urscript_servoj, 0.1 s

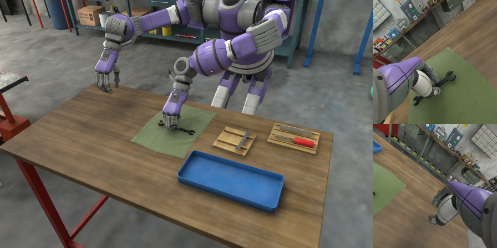R joints 100 48 -55 93 -121 78 -151, 624 -233 977, 0 0 -100, 99 14 0, 30, tips 15 24 124, 21 70 125, 4 69 125, -12 70 122. L joints 129 16 -119 95 56 -64 100, 581 8 856, 0 0 -100, -99 -11 0, 10, tips 15 -34 124, 23 -60 125, 7 -59 125, -10 -41 60. Torso joints 380. Base. Camera 1262 553 1510, -65 -46 -60, -55 84 -4
servoj([1.7388, 0.8454, -0.9517, 1.6291, -2.1123, 1.3561, -2.6386]) # right
rq_move(175) # right
set_thumb([0.015, 0.024, 0.124]) # right
set_index([0.021, 0.070, 0.125]) # right
set_middle([0.004, 0.069, 0.125]) # right
set_ring([-0.012, 0.070, 0.122]) # right
servoj([2.2525, 0.2826, -2.0723, 1.6568, 0.9733, -1.1106, 1.7464]) # left
rq_move(228) # left
set_thumb([0.015, -0.034, 0.124]) # left
set_index([0.023, -0.060, 0.125]) # left
set_middle([0.007, -0.059, 0.125]) # left
set_ring([-0.010, -0.041, 0.060]) # left
set_torso([0.380])
set_base([0.000, 0.000, 0.0000])

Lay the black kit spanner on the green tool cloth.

rq_move(176) # right
rq_move(190) # left
set_thumb([0.015, -0.026, 0.124]) # left
set_index([0.023, -0.066, 0.125]) # left
set_middle([0.007, -0.067, 0.125]) # left
set_ring([-0.010, -0.040, 0.066]) # left
